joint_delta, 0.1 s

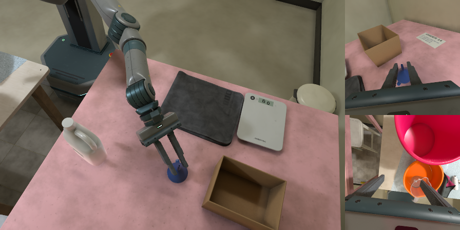R joints 115 -10 -85 33 104 -111 47, 672 75 235, 0 0 -100, 0 -100 0, 128. L joints 83 55 -56 30 36 -52 -147, 733 932 66, 47 66 -58, 81 -58 0, 32. Torso joints 447. Camera 963 944 795, -48 -11 -87, -32 95 6

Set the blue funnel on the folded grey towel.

L501499500497500501498500
